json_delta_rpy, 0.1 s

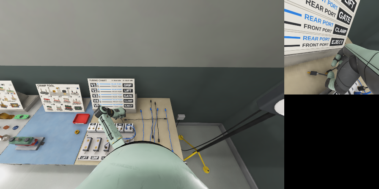R 555 205 76, 0 0 -100, 61 -79 0, 9, tips 22 36 128, 24 77 131, 8 52 89, -13 49 80. Base. Head 0 49. Camera 108 0 903, 66 0 -75, 0 -100 0

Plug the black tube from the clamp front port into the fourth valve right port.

{"arm": {"position": {"x": 0.8, "y": 0.5, "z": -11.4}}}
